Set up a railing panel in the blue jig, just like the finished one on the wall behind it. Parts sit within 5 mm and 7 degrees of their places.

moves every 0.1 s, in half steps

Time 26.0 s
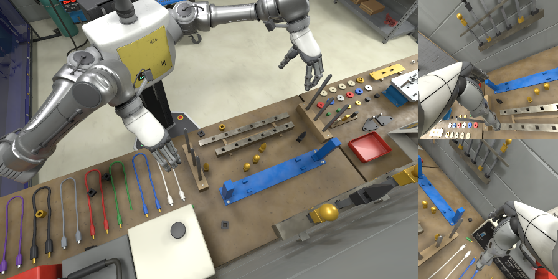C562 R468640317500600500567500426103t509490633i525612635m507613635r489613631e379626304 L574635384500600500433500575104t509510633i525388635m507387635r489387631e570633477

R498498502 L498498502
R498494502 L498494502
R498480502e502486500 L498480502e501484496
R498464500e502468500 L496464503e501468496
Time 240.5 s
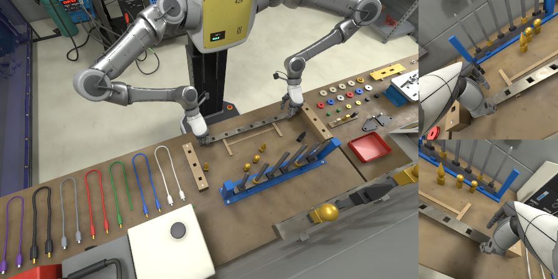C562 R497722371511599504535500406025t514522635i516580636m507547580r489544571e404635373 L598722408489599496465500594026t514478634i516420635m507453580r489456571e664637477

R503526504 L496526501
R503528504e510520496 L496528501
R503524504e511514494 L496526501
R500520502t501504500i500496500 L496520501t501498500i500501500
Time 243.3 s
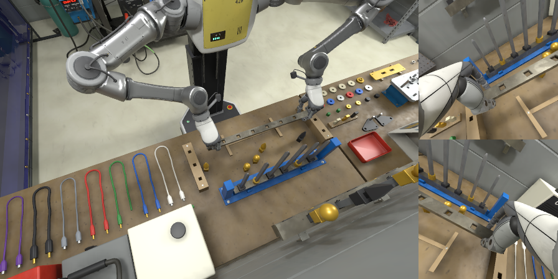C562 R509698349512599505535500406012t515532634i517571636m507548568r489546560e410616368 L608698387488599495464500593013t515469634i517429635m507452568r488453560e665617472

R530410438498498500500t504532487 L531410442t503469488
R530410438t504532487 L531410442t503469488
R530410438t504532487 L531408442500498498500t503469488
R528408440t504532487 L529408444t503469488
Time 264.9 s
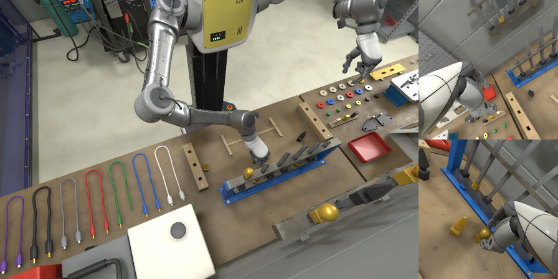C562 R556723346500600500569500428014t515530635i517574636m507547580r489544571e458634353 L636650399500600499462501592026t514478634i516420635m507453580r489457571e660587506

R496498503t500499500i500498500
Rt500504499i500496499r500500499
R498500500t501511497i501494497m500500497r500500497
R498500500t501514496i501490497
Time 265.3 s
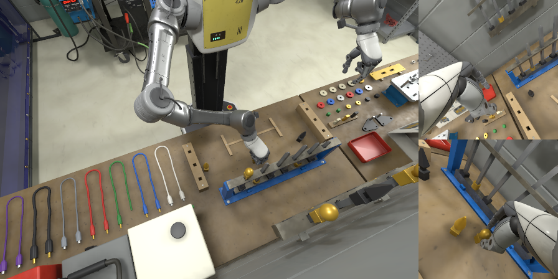C562 R556723346500600499569500428013t515530634i517572635m507547579r489544570e458634353 L636650399500600499462501592026t514478634i516420635m507453580r489457571e660587506

Rt501513496m500500496r500500497
Rt501512497i502488497m500500497r500500497
Rt501511497m500500497r500500497
Rt500511497m500500497r500500497
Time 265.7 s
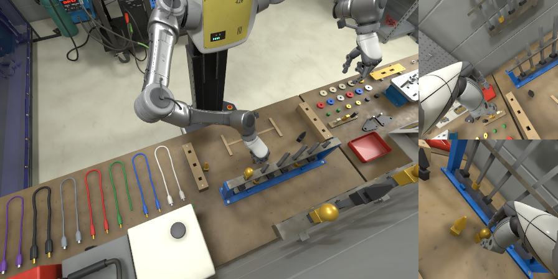C562 R556723346500600499569500428012t515531634i517572635m507547574r489544566e458634353 L636650399500600499462501592026t514478634i516420635m507453580r489457571e660587506

R498494502t501511497i501488497m500500497r500501497
R498476502t501511497m500500497r500501497e506478497
R500454502t501511497m500500497r500501497e505460495
R509430505500498500500t500511497m500500497r500501497e507446495
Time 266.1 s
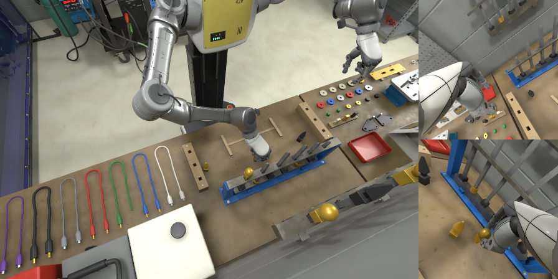C562 R556717346500600499569499428012t515531634i517572635m507547571r489545562e458629353 L636650399500600499462501592026t514478634i516420635m507453580r489457571e660587506

R520410511502496500500t500511497m500500497e515432493
R533402515502494500500t500511497m500501498r500501499e526426500
R544400517500492500500t500511497e537424502
R552402517500490500500t500511497m500501499e543424505
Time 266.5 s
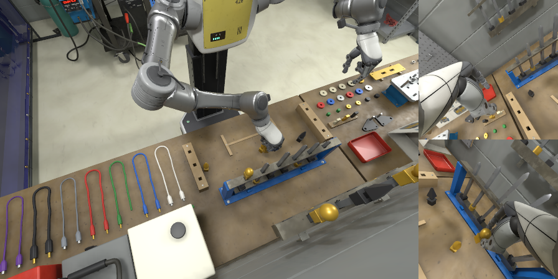C562 R565696349501600500573499432013t515531634i517572635m507548568r489546560e462614352 L636650399500600499462501592026t514478634i516420635m507453580r489457571e660587506

R556410519500490502500t500511497e548430508
R562412518500488500500t500511497e551436512
R568414517500486500500t500511497e553438515
R573418512500484500500t500511497e562442520
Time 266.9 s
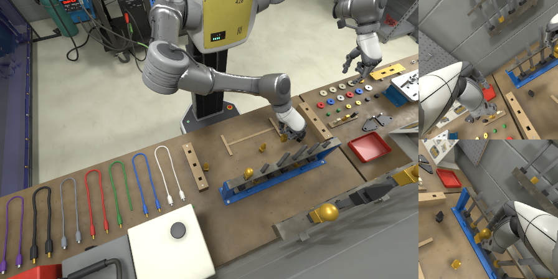C562 R577680352500600500578500438013t515531634i516572635m507549568r489546561e473599355 L636650399500600499462501592026t514478634i516420635m507453580r489457571e661587506

R579424509500484500500t500511497e567448523
R583434500500482500500t500511497e569460525
R588444493500480498500t500511497e575474526
R589460485498480498500t500511497
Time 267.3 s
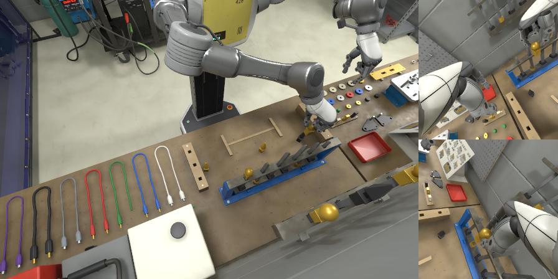C562 R599664351499600501587501451013t515531634i516572635m507549567r489546561e488589360 L636650399500600499462501592026t514478634i516420635m507453580r489457571e660587505

R583476477498482498500t500511497
R571490474500488498500t500511497
R554502474500492498500t500511497
R537508477498494498500t500511497
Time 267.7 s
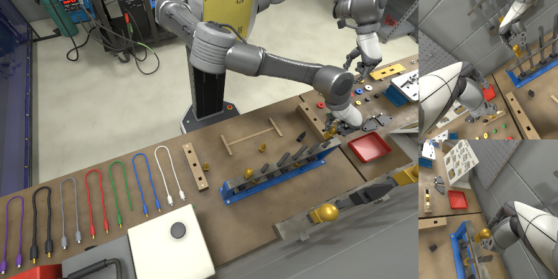C562 R614663346499600501591501459013t515531634i516572635m507549567r489546561e502592365 L636650399500600499462501592026t514478634i516420635m507453580r489457571e661587505

R521508482t500511497
R508504490t500511497
Rt500511497
Rt500511497
